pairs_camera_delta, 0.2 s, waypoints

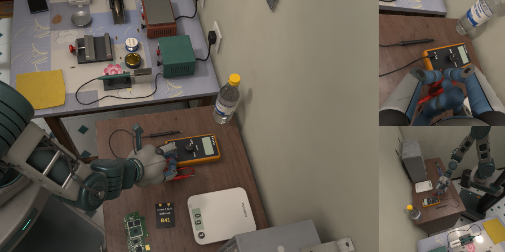R -59 94 910, 44 -6 89, 68 67 -29, 5, tips 0 -12 158, 18 0 158, 0 11 159, 23 0 98. Camera 923, 8 -47 -88

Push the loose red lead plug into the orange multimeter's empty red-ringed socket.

position x=+8 y=-10 z=+14 rotation rx=-0.1 ry=+0.1 rz=+0.0 grip=-5 thumb thumb_x=+0 thumb_y=+3 thumb_z=-2 index index_x=+0 index_y=+0 index_z=+0 middle middle_x=+0 middle_y=-7 middle_z=-4 ring ring_x=+0 ring_y=+0 ring_z=+0
